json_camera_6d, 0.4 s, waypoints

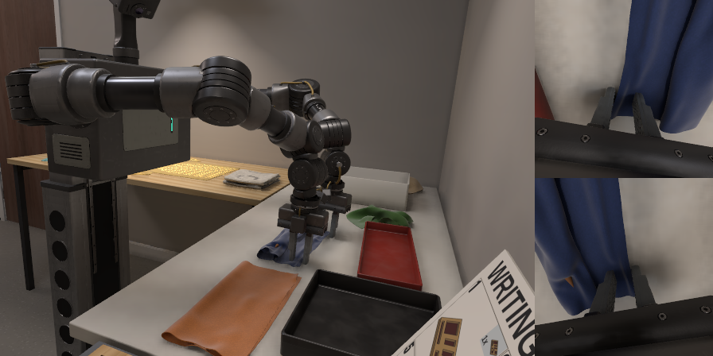R 77 191 859, -8 97 23, 92 16 -36, 24. L 172 156 1034, -7 97 23, -84 -18 51, 27. Base. Camera 1161, 5 -97 -22
{"right": {"position": [0.077, 0.191, 0.859], "rotation": [0.383, -0.182, 0.906, 0.920, 0.156, -0.358], "gripper": 0.024}, "left": {"position": [0.172, 0.156, 1.034], "rotation": [-0.534, 0.158, -0.830, -0.842, -0.184, 0.507], "gripper": 0.027}, "base": [0.000, 0.000, 0.000]}

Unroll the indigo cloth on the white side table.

{"right": {"position": [0.075, 0.192, 0.860], "rotation": [0.384, -0.184, 0.905, 0.921, 0.154, -0.359], "gripper": 0.017}, "left": {"position": [0.169, 0.156, 1.036], "rotation": [-0.527, 0.159, -0.835, -0.847, -0.182, 0.500], "gripper": 0.018}, "base": [0.000, 0.000, 0.001]}
